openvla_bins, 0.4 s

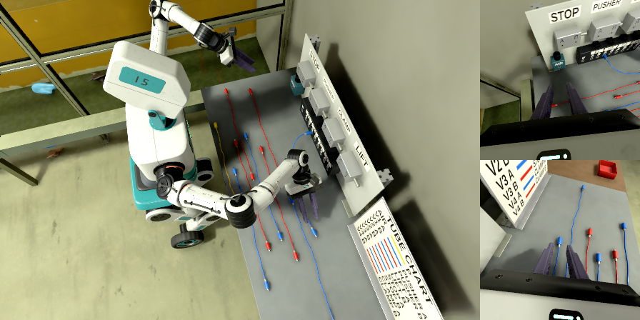R 273 221 1213, 27 88 39, -93 34 -14, 33. L 48 -396 1317, 69 24 68, 13 89 -44, 34. Base. Camera 2109, -3 -44 -90

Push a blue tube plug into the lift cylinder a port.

128 130 130 128 129 131 68 128 128 128 128 128 128 68 128 128 128
